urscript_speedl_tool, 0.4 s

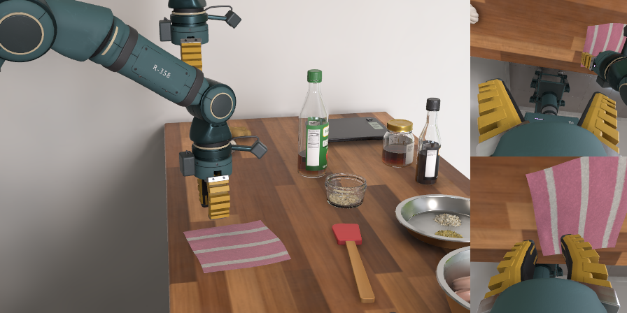R -48 473 1011, 0 100 0, 30 1 -95, 36. L -89 268 1163, 0 100 0, 12 0 -99, 87. Camera 529, -1 35 94, 100 2 0

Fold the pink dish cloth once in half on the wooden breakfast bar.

speedl(in_tool([0.052, 0.004, 0.069, 0.00, 0.00, 0.00]), a=5) # right
rq_move(154) # right
speedl(in_tool([0.000, 0.000, 0.000, 0.00, 0.00, 0.00]), a=5) # left
rq_move(1) # left
